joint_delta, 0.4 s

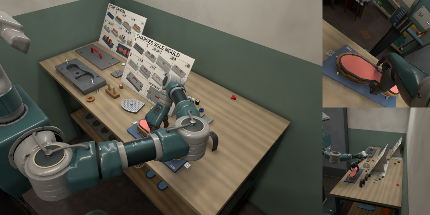R joints 84 27 -95 81 114 -105 -124, 469 -82 63, 0 -4 -100, -100 -2 0, 38, tips 15 11 118, 15 83 120, 6 44 65, -10 42 57, -22 41 52. Torso joints 685. Base. Camera 46 -519 772, 52 52 -68, 70 -71 -1

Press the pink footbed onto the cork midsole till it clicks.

R496501500504498503502492t501505490i500496490m500500509r500499509l501499508 B500500500
